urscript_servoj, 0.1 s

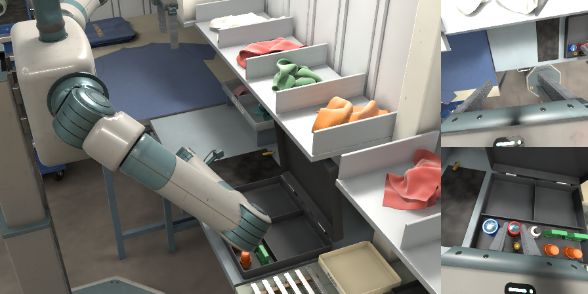R joints 51 31 -101 127 10 -94 101, 476 -96 58, 58 0 -82, 0 -100 0, 34. L joints 72 70 -47 125 101 -115 55, 439 407 417, 0 0 -100, 0 -100 0, 128. Torso joints 784. Base. Camera 7 -1286 1191, 28 77 -58, 94 -35 -2
servoj([0.8884, 0.5360, -1.7702, 2.2104, 0.1672, -1.6351, 1.7557]) # right
rq_move(187) # right
servoj([1.2588, 1.2296, -0.8133, 2.1846, 1.7606, -2.0052, 0.9577]) # left
rq_move(0) # left
set_torso([0.784])
set_base([0.000, 0.000, 0.0000])

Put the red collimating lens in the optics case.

servoj([0.8806, 0.5346, -1.7857, 2.1842, 0.1507, -1.6090, 1.7638]) # right
rq_move(204) # right
set_base([0.000, 0.000, 0.0002])
